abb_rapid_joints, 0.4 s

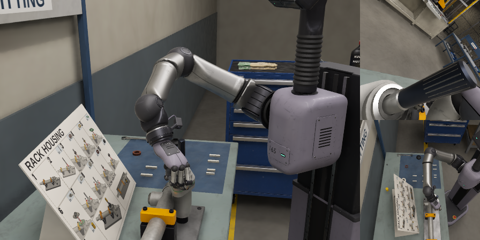R joints 124 31 58 98 -29 -52 -61, 444 27 135, 0 0 -100, -18 98 0, 13, tips 13 20 90, 15 54 91, 5 37 57, -8 34 51. Torso joints 733. Base. Camera 782 760 572, -41 -86 -31, -90 43 -1
MoveAbsJ [124.2,31.3,57.7,98.0,-29.1,-52.0,-61.5], vmax, fine, tool0;
g_MoveTo 12.7;
Set_thumb [12.8,20.3,90.0];
Set_index [14.7,54.5,90.7];
Set_middle [5.1,36.5,57.3];
Set_ring [-8.2,33.7,50.9];
Set_torso [733.3];
Set_base [0.0,0.0,0.0];

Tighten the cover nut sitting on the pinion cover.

MoveAbsJ [117.0,25.8,64.0,86.4,-27.4,-70.2,-81.6], vmax, fine, tool0;
g_MoveTo 8.1;
Set_thumb [14.5,24.7,88.9];
Set_index [15.1,51.4,89.4];
Set_middle [5.1,36.4,60.0];
Set_ring [-8.1,33.9,53.4];
Set_base [0.0,0.2,0.0];
